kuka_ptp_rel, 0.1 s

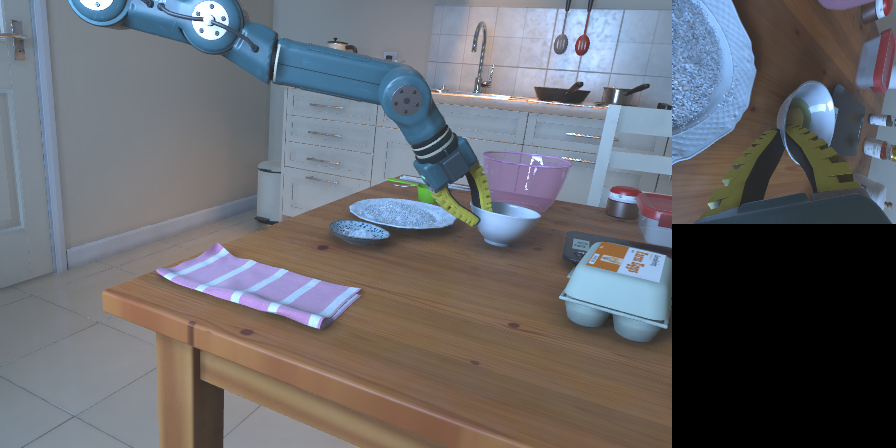R joints -29 44 23 16 10 -45 74, 620 306 47, 48 40 -78, 59 51 63, 1. Torso joints 315. Base. Camera 789 -528 263, -43 85 -29, 88 47 7

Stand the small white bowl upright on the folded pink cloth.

PTP_REL {A1 -0.09, A2 -2.45, A3 3.17, A4 1.21, A5 -0.32, A6 -0.99, A7 0.72}
GRIP(0.2)
